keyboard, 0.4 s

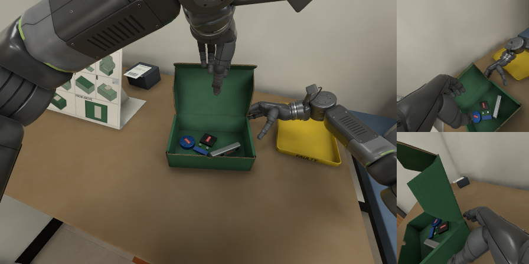R 170 421 429, -76 50 -43, -49 0 87, 96, tips 15 -12 123, 21 106 124, 4 106 125, -12 107 122, -27 101 104. L 46 195 337, 1 100 5, -24 5 -97, 49, tips 15 -15 124, 21 -79 125, 4 -79 125, -12 -79 121, -28 -81 109. Base. Head 0 37. Camera 1261, 0 73 69, 100 0 0

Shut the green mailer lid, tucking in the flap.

R> a1 f1 L> d45 r16 w72 i1 x1
